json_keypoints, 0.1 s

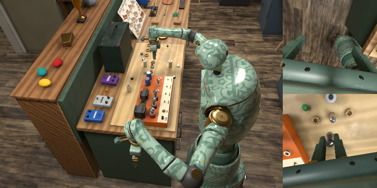R 496 -471 941, 1 -1 -100, 3 -100 1, 19. L 440 399 1043, 0 0 -100, 0 -100 0, 110. Base. Camera 245 950 2079, 18 -66 -73, -98 -18 -8
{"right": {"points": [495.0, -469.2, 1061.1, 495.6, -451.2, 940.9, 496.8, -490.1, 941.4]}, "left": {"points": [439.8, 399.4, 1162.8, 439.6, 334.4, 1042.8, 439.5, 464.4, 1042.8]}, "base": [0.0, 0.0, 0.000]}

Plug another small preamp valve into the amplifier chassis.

{"right": {"points": [475.4, -413.4, 1075.6, 474.9, -399.1, 955.6, 476.8, -427.9, 955.7]}, "left": {"points": [439.8, 399.5, 1162.8, 439.7, 334.4, 1042.8, 439.6, 464.4, 1042.8]}, "base": [0.0, 0.1, 0.000]}
